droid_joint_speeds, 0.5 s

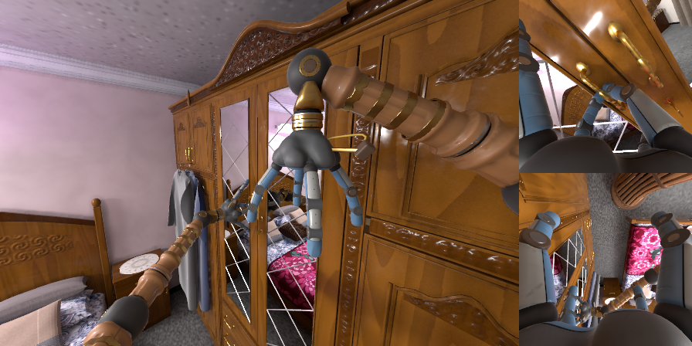R joints 33 122 -56 95 129 -115 -8, 495 -54 1867, 0 0 -100, 0 100 0, 195, tips 0 -110 179, 109 0 179, 0 109 179, -109 0 179. L joints 24 70 -44 52 -72 38 -149, 1088 144 1671, 71 -71 0, -71 -71 0, 0, tips 0 6 179, 145 0 159, 0 -9 179, -145 0 159. Torso joints 714. Camera 129 8 2020, 98 8 -16, 9 -100 0

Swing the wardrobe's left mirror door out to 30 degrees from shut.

[0.00, 0.00, 0.00, 0.00, 0.00, 0.00, 0.00, 0.00, 0.000, 0.000, 0.000, 0.000, 0.000, 0.000, 0.000, 0.000, 0.000, 0.000, 0.000, 0.000, 0.04, -0.02, 0.00, 0.04, 0.01, 0.03, 0.01, 1.00, 0.000, -0.027, -0.019, -0.026, 0.000, 0.019, 0.000, 0.033, -0.028, 0.029, 0.000, 0.020, 0.000]
